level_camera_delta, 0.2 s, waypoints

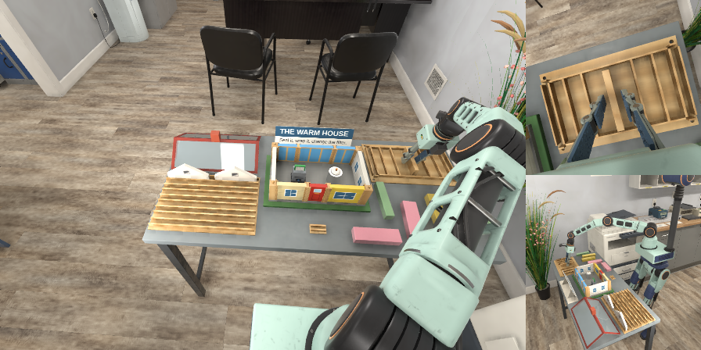R 563 700 643, 2 96 27, 100 0 -6, 36. Base. Camera 730, 0 78 63, 100 0 0

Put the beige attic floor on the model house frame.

R500500500500498500464 B500500500
